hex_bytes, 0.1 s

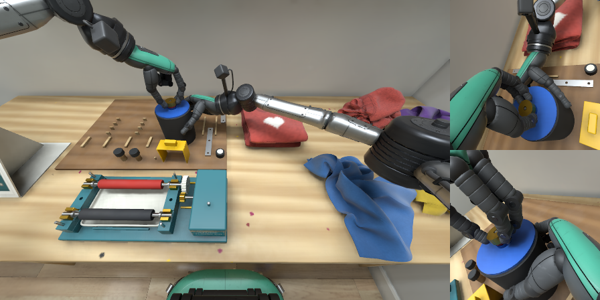R -147 297 375, -77 45 -44, -50 0 87, 95, tips 16 -10 123, 21 101 125, 4 99 126, -12 97 122, -28 94 107. L -149 225 367, -1 100 0, -79 -1 -61, 22, tips 17 -29 124, 23 -65 124, 6 -67 125, -10 -40 59, -21 -40 53. Base. Head 0 34. Camera 373, 0 76 65, 100 0 0

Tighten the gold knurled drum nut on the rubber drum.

8008008008008008002A680080080080080080080080080080080080080080080080080080080F802A93EC97F38028028008008008008008008008008007FC7F67F1800800800800800
